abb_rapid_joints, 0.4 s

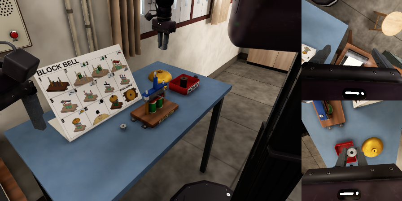R joints 107 72 -121 116 -74 -2 -106, 397 -328 1083, 1 0 -100, 86 -51 0, 24. L joints -32 125 11 100 -60 24 120, 450 440 1158, 0 0 -100, 0 100 0, 110. Torso joints 919. Base. Camera 180 572 1382, 25 -79 -56, -96 -29 0
T_ROB_R: MoveAbsJ [107.1,71.7,-120.5,116.4,-74.5,-1.8,-106.2], vmax, fine, tool0;
T_ROB_R: g_MoveTo 23.8;
T_ROB_L: MoveAbsJ [-31.7,124.6,11.4,99.9,-60.1,24.4,119.8], vmax, fine, tool0;
T_ROB_L: g_MoveTo 110.0;
Set_torso [919.4];
Set_base [0.0,0.0,0.0];

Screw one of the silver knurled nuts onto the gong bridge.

T_ROB_R: MoveAbsJ [113.5,67.8,-116.9,127.9,-80.8,3.9,-114.7], vmax, fine, tool0;
T_ROB_R: g_MoveTo 15.5;
T_ROB_L: MoveAbsJ [-31.9,124.8,11.6,99.7,-60.0,24.5,119.8], vmax, fine, tool0;
